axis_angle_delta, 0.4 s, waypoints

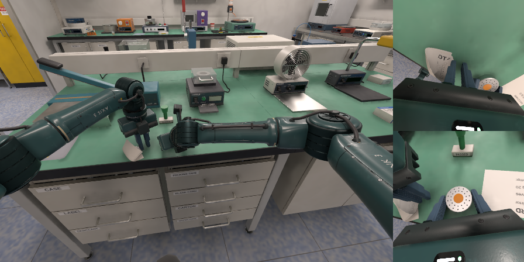R 602 13 865, 71 26 -66, 34 -94 0, 59. L 594 107 863, 1 -1 -100, 49 -87 1, 14. Head -8 37. Camera 114 -13 1268, 79 -11 -60, -14 -99 0

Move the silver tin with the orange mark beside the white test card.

right position: -0.1 0.1 -0.1; rotation: -0.31 0.91 0.27 0.1; gripper: 5.3
left position: -0.1 0.0 -0.6; rotation: -0.47 0.88 0.10 0.4; gripper: 1.4
